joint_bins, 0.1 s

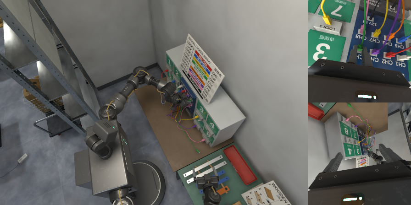R joints 79 56 -82 109 -40 16 70, 539 -171 400, 18 80 -57, -98 22 0, 110. L joints 79 50 -86 105 -64 -44 143, 637 351 326, 66 10 -74, -16 99 -1, 15. Torso joints 924. Base. Camera 308 -339 1643, 5 50 -86, 96 -26 -10

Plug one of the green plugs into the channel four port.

128 128 128 128 128 128 128 255 128 127 128 126 129 129 126 0 128 128 128 128
